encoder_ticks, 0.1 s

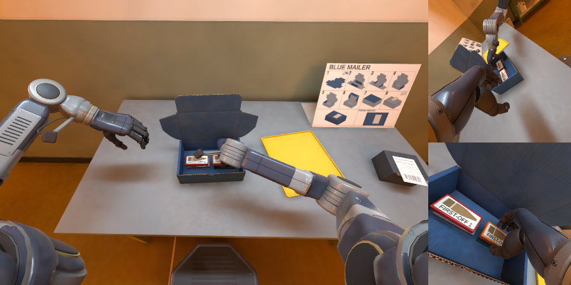R joints 29 47 -89 98 14 -79 65, 483 -32 54, 0 0 -100, 100 5 0, 52, tips 15 13 124, 21 80 125, 4 81 126, -13 81 122, -28 83 109. L joints 70 74 -78 84 116 -88 -75, 438 269 202, 0 -14 -99, -2 99 -14, 51, tips 15 -14 124, 21 -80 125, 4 -81 125, -12 -81 122, -28 -83 109. Torso joints 602. Base. Head 0 53. Camera 108 1 655, 60 0 -80, 0 -100 0
2374,2579,1036,3160,2204,1146,2785,52,15,13,124,21,80,125,4,81,126,-13,81,122,-28,83,109,2840,2890,1161,3004,3372,1045,1200,51,15,-14,124,21,-80,125,4,-81,125,-12,-81,122,-28,-83,109,602,0,0,2048,2049,2647

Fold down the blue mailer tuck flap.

2366,2594,1059,3181,2223,1115,2776,53,15,13,124,21,80,125,4,81,126,-13,80,122,-28,83,109,2840,2889,1160,3004,3372,1045,1200,52,15,-14,124,21,-80,125,4,-81,125,-13,-81,122,-28,-83,110,602,0,0,2048,2049,2647
